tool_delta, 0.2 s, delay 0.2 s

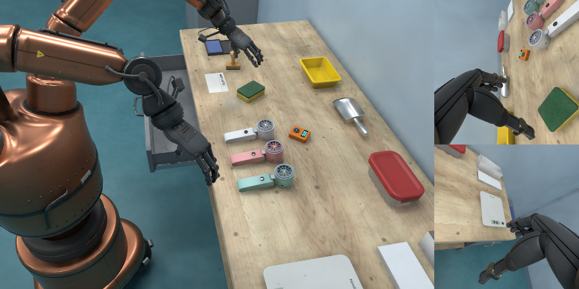R -38 561 488, 0 100 0, 82 0 -57, 81, tips 13 -10 103, 18 89 104, 3 89 105, -11 90 102. L 109 672 1066, 34 93 14, -68 14 72, 81, tips 13 10 103, 18 -89 104, 3 -89 105, -11 -90 102. Camera 989, 1 72 70, 100 -1 0

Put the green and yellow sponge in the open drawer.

R500500537 L512505534
